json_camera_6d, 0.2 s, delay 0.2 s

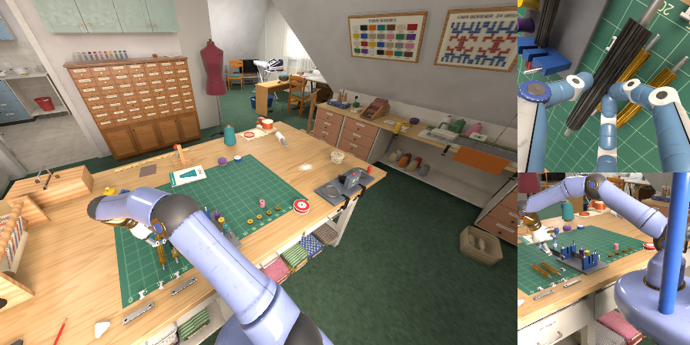R -359 244 745, 39 55 74, -74 67 -11, 14, tips 0 -21 146, 6 11 142, -6 11 142. Camera 750, 0 -80 -60
{"arm": {"position": [-0.359, 0.244, 0.745], "rotation": [0.549, 0.502, -0.668, -0.739, 0.665, -0.108], "gripper": 0.014, "thumb": [0.000, -0.021, 0.146], "index": [0.006, 0.011, 0.142], "middle": [-0.006, 0.011, 0.142]}}

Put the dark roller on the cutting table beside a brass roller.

{"arm": {"position": [-0.415, 0.260, 0.733], "rotation": [0.535, 0.506, -0.677, -0.805, 0.548, -0.226], "gripper": 0.001, "thumb": [0.000, -0.005, 0.139], "index": [0.000, 0.000, 0.136], "middle": [-0.001, 0.000, 0.137]}}
